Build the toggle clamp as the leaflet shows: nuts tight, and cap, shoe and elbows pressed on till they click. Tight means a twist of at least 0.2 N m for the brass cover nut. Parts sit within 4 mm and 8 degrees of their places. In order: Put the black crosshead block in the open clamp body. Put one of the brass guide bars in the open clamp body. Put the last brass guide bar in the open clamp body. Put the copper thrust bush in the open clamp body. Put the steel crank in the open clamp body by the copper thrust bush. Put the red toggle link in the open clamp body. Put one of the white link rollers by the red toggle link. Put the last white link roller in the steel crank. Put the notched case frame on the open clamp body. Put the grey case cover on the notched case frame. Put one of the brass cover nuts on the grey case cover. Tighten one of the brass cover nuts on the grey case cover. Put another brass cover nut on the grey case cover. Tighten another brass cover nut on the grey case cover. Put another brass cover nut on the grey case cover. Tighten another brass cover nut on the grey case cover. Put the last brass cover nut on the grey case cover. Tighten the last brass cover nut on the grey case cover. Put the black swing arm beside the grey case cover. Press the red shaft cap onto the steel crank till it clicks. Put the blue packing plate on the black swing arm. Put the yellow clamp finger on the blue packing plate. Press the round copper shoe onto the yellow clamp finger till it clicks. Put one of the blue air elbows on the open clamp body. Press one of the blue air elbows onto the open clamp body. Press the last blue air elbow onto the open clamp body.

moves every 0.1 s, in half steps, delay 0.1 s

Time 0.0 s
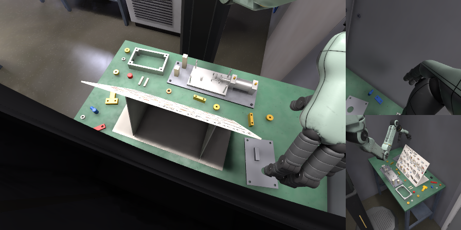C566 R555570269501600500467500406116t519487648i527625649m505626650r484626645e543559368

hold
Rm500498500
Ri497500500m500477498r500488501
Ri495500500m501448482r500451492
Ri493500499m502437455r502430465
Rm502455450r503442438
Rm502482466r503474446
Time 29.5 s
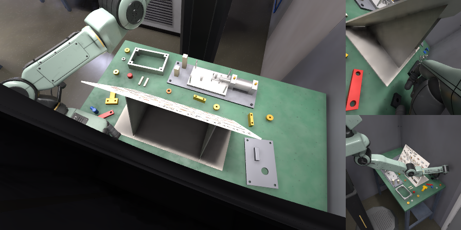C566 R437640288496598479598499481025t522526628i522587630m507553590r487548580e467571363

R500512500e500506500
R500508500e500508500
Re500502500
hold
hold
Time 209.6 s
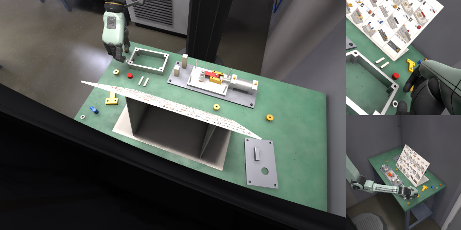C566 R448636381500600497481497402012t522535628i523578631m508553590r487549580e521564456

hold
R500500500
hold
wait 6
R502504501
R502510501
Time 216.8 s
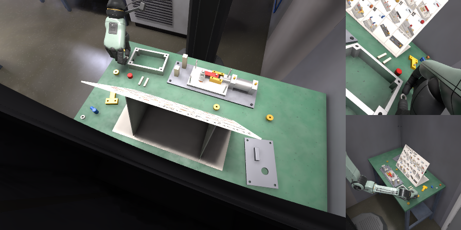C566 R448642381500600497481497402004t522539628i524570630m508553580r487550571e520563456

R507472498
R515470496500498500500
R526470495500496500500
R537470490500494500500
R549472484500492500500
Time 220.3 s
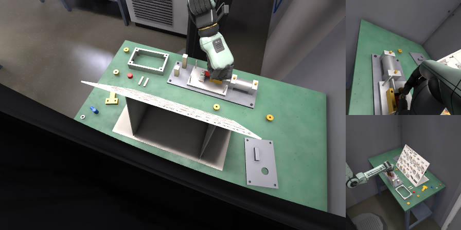C566 R543633353502600497550497414003t523540628i524570630m508553580r487550571e541566460

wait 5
R501500498
R501502498
hold
R500504500
hold
hold
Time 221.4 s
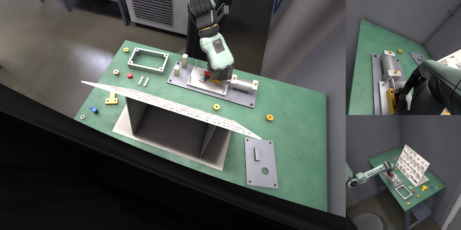C566 R543634352502600497550497414003t523540628i524570630m508553580r487550571e541566460

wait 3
R500502500
hold
R500502500
R500504500
R500504500
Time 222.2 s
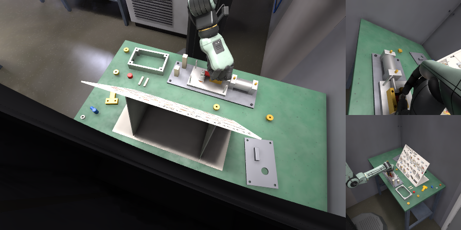C566 R543635352502600497550497414003t523540628i524570630m508553580r487550571e541566460

R500504500
R500504500
R502504501
hold
hold
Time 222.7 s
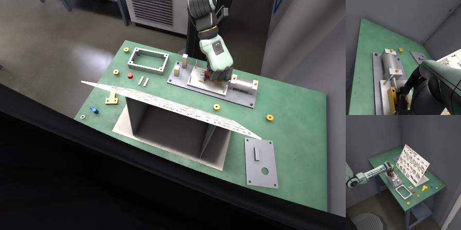C566 R543636352502600497550497414003t523540628i524570630m508553580r487550571e541566460

R500500500
hold
hold
Rt500501500
Rt499500500i500499500
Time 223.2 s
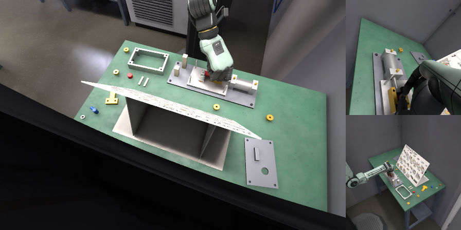C566 R543636353502600497550497414003t523540628i524570630m508553580r487550571e541566460

Rt500499500i500501500
hold
Rt501499500i500502500
Rt500498500
Rt500495500i499505500m500500501
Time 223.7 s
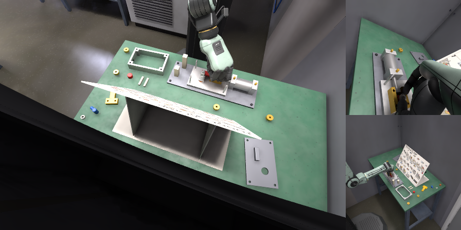C566 R543636353502600497550497414006t523538628i524572630m508553580r487550571e541566460

Ri499506500m500499505r500499504
Rt499498500m500499506r500499506
Rm500500506r500499506
Rm500500504r500500504
hold
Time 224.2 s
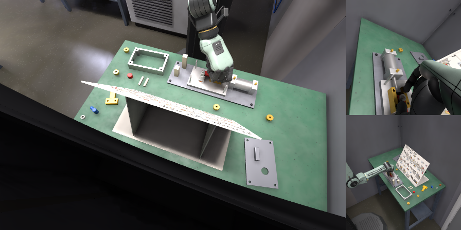C566 R543636353502600497550497414012t522534628i523578630m508552586r487549577e541566460

Rm500500502
Rr500500501
hold
R500498500
R500496500
R500490500
R500484500
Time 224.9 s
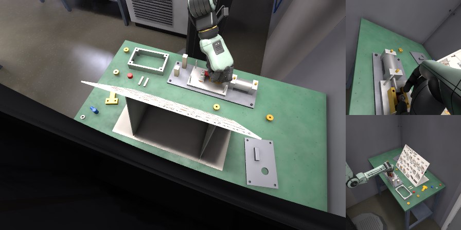C566 R543635353502600497550497414012t522534628i523578630m508552589r487549580e541566460

R498476499
R497468500
R489462502
R477462500
R461466499501504498500
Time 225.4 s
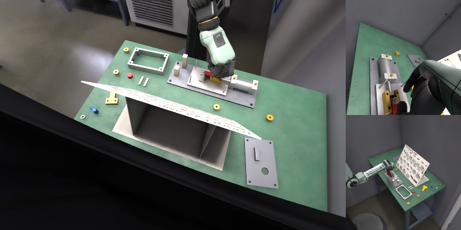C566 R541627353502600497550497414012t522534628i523578630m508552589r487549580e541566461

R442470497501508498500
R427474498502508501500
R418478499502508501500
R412482501500508500500
R405486504500508500500
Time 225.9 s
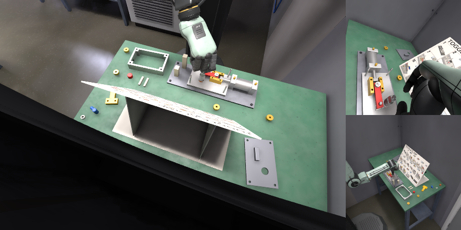C566 R525620352502600497545497411012t522534628i523578630m508552589r487549580e538566458

R399490505502508501500
R394492506502506501500
R391496509502506501500
R391496509502506501500
R394494508500506503500
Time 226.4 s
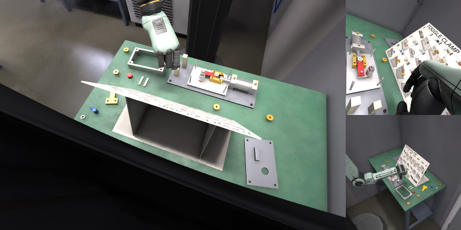C566 R494617354503600497538496408012t522534628i523578630m508552589r487549580e529564451

R397492508500506503500
R396494510502506501500
R393494510502506501500
R394492511500506503500
R396492510500506503500
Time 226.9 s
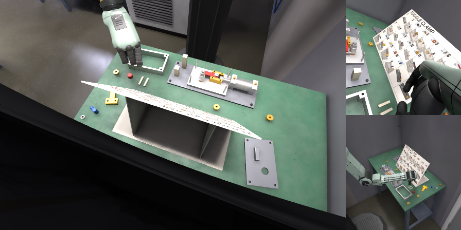C566 R464616357502600497533497406012t522534628i523578630m508552589r487549580e514559443

R396492510500506500500
R393492510500508500500
R400494510500506503500
R417496511500504503500
R441496509
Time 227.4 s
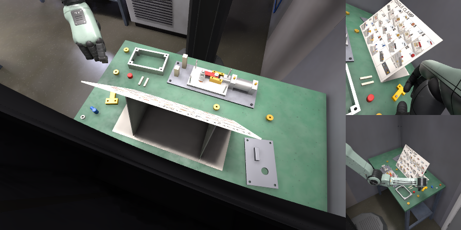C566 R436614360502600497528497404012t522534628i523578630m508552589r487549580e494548436

R466496505
R484498501
hold
hold
R500500500500502500500
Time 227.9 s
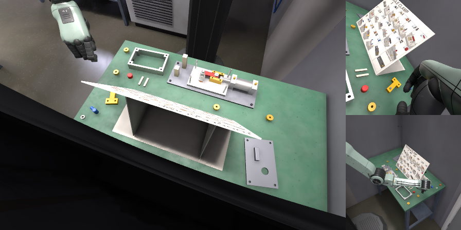C566 R429614361502600497527497404012t522534628i523578630m508552589r487549580e487542434

hold
hold
R500504500
R500516500e502518501
R500530500e502538501
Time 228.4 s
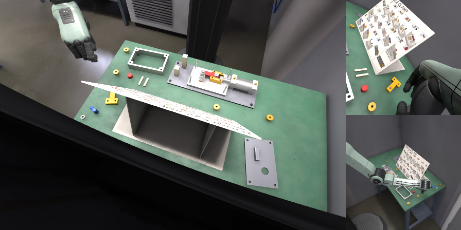C566 R429614361502600497527497404012t522534628i523578630m508552589r487549580e487543434

R502544501e502546501
R500552500e498540499
R500550500e498538499
R500540500e500540500
R500538500e500542500
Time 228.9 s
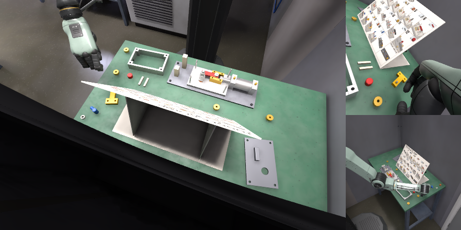C566 R429627361502600497527497404012t522534628i523578630m508552589r487549580e487553434

R500536500e502542501
R500524500e503540502
hold
hold
hold
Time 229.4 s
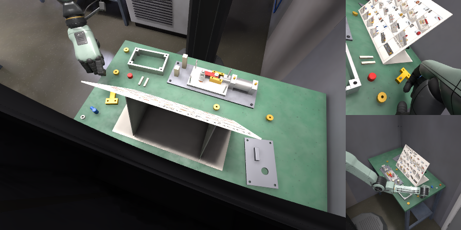C566 R429633361502600497527497404012t522534628i523578630m508552589r487549580e487563435

hold
hold
B502500500
B509500500
B520500500
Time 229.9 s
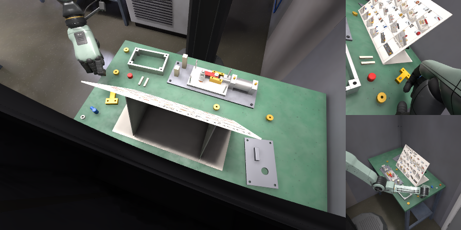C566 R429633361502600497527497404012t522534628i523578630m508552589r487549580e487563434

B532500500
B542500500
B549500500
B553500500
B554500500
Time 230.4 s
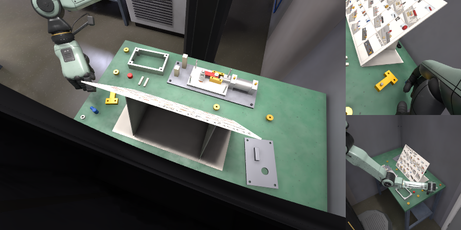C566 R422634340502600497527497404012t522534628i523578630m508552589r487549580e481563417

B552500500
B548500500
B541500500
B532500500
B521500500
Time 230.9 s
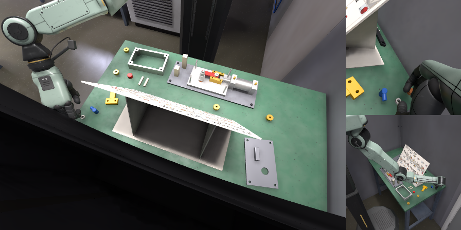C566 R413634317502600497527497404012t522534628i523578630m508552589r487549580e471563391

B509500500
hold
R502496504
hold
hold
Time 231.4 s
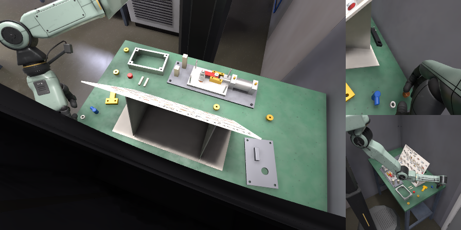C566 R412633312502600497527497404012t522534628i523578630m508552589r487549580e470563385

hold
hold
hold
hold
hold
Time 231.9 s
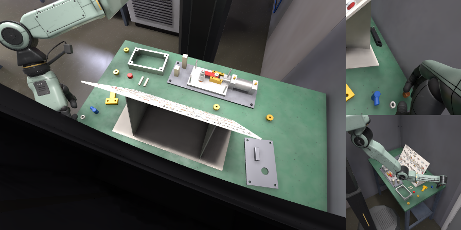C566 R412633312502600497527497404012t522534628i523578630m508552589r487549580e470563386

hold
hold
hold
R502506501
R500514500
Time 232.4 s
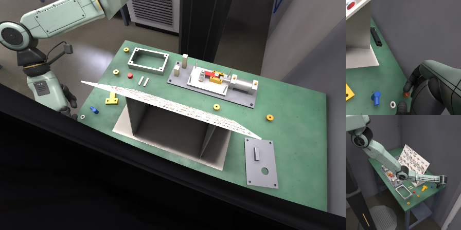C566 R412634312502600497527497404012t522534628i523578630m508552589r487549580e470563386

R500520500
R500524500
R500526500
R500526500
R500524500
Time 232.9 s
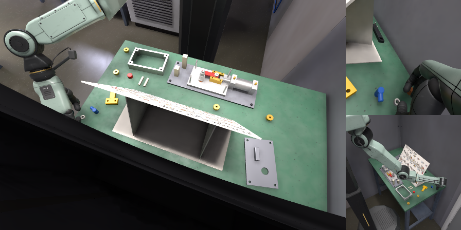C566 R412640312502600497527497404012t522534628i523578630m508552589r487549580e468562385

R500522500
R500518500
R500516500
R500512500
R500508500
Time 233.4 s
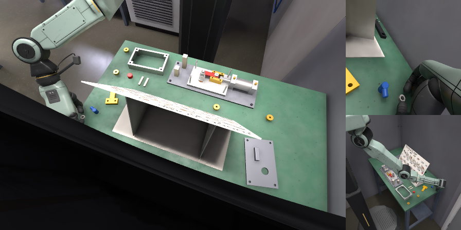C566 R412645312502600497527497404012t522534628i523578630m508552589r487549580e466559383

R500506500
R500506500
hold
R500502500
hold
hold
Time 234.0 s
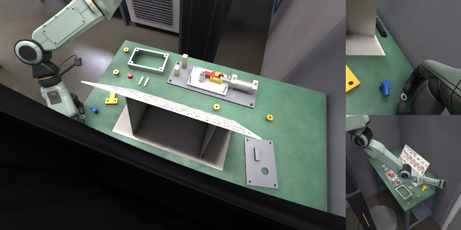C566 R412647312502600497527497404012t522534628i523578630m508552589r487549580e465558383

hold
Rt500503500i500497500
Rt500505500i500495500
hold
Ri500496500
Ri500496500
Ri500496501
Rt500502501i500496501
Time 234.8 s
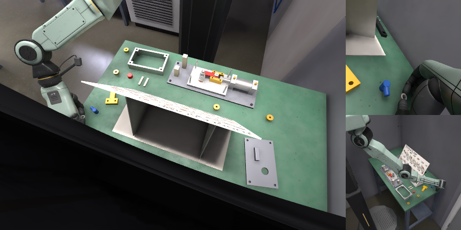C566 R412647312502600497527497404004t522539628i524572630m508552589r487549580e465558383

Rt500499500i500500499
Rt500501499i500499499m500500497r500500497
R502500501m500500496r500500496
R500496500t501503499i501497499
R500494500m500500496r500500497
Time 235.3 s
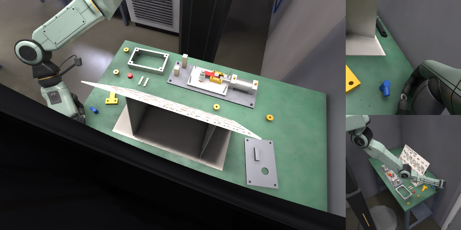C566 R412647312502600497527497404004t522539628i524571630m508552587r487549577e466559383

R500492500m500500496r500500497
R500494500m500500496r500500497
R500496500m500501497r500501497
hold
hold
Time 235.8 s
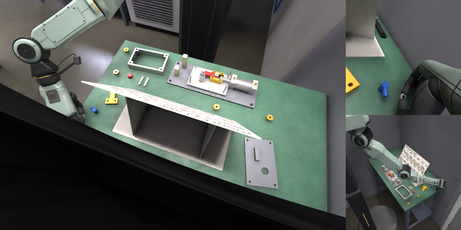C566 R412645312502600497527497404003t522540628i525570630m508553581r487549572e466560383

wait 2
R500496500
R500492500
R502488501
R504482501
R509476504
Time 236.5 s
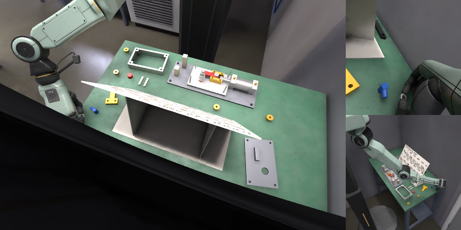C566 R412644312502600497527497404003t522540628i525570630m508553580r487550571e467561384

R517474508
R524476511500504500500
R530478513500508500500
R536484515500512500500
R539488514501516498500
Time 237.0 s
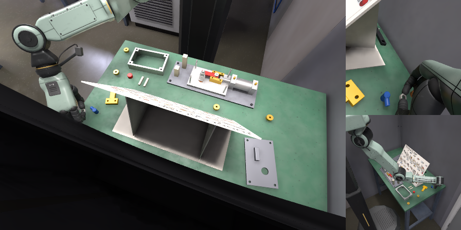C566 R417637315501600497524497403003t522540628i525570630m508553580r487550571e476569389

R532492511501514498500
R520494507500510500500
R510498503
hold
hold
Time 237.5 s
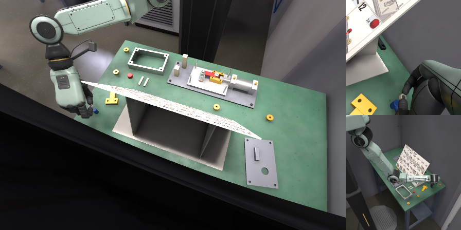C566 R424635317501600497513497401003t522540628i525570630m508553580r487550571e486576395

hold
hold
B494500500
B483500500
B471500500
B460500500
